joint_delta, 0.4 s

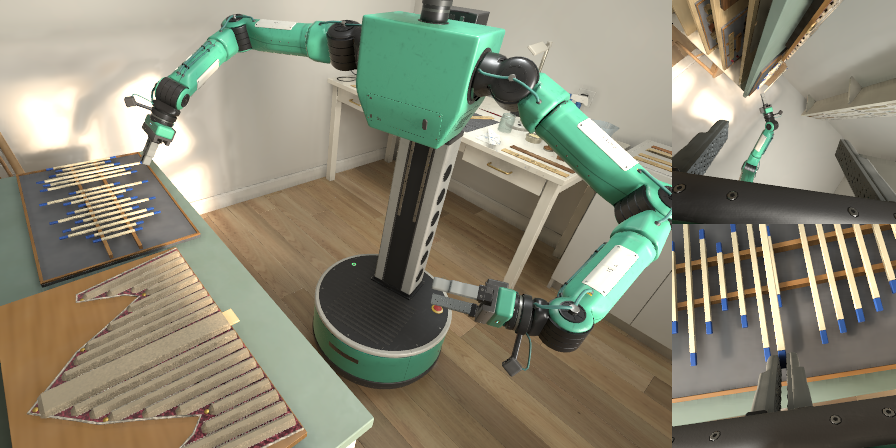R joints 68 83 -87 101 62 -49 46, 578 -582 78, 48 -14 -86, -28 -96 0, 7. L joints 24 65 -40 88 -21 60 -158, 565 335 127, 26 -96 -8, 57 8 82, 110. Torso joints 655. Base. Camera 1116 455 628, -69 -45 -57, -59 80 8

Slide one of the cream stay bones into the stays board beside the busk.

R549454453614410415661493 L501501500501500499501500 T499 B500500500
